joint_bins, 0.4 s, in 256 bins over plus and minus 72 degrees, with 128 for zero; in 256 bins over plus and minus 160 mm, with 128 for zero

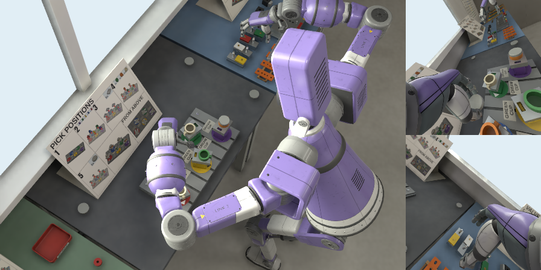R joints 99 98 -70 119 84 -53 15, 440 -389 184, 0 1 -100, 98 18 0, 84, tips 15 -3 124, 24 96 125, 7 96 125, -10 40 66. L joints 112 61 -88 115 89 -51 -5, 486 138 142, 1 0 -100, -53 85 -1, 32, tips 15 -22 124, 24 -69 126, 5 -68 125, -10 -43 55. Torso joints 396. Base. Camera 32 742 1623, 22 -40 -89, -85 -52 2

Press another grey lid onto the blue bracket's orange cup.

128 128 128 128 128 128 128 223 128 128 128 128 128 128 128 128 128 128 128 128 124 142 131 130 143 126 102 44 128 128 128 128 128 128 128 128 128 128 128 128 128 128 128 128
